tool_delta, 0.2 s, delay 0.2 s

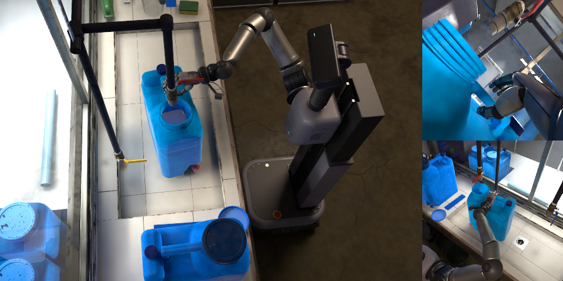R -89 1250 843, -69 70 -20, -67 -72 -19, 44, tips 12 11 105, 17 68 105, 3 68 105, -11 68 102. Camera 1566, 4 89 46, 100 -4 0

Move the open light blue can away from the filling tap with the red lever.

R500501515500500500499t500501500i500500499m500501501r500501500
